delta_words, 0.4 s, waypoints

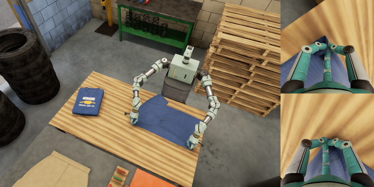R -16 1579 820, -17 91 -38, 30 42 86, 0, tips 0 -8 144, 1 8 142, -7 -2 142. L 539 1577 572, -17 91 -39, -37 -42 -83, 3, tips 0 9 144, 9 -5 144, -8 -4 143. Base. Camera 1604, 3 80 60, 100 -4 0

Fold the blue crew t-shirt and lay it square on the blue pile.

R right 1 away 3 open 45t500480502i527507504m479519504 L down 1 away 3 open 43t500521502i519489504m481488504 B500500500
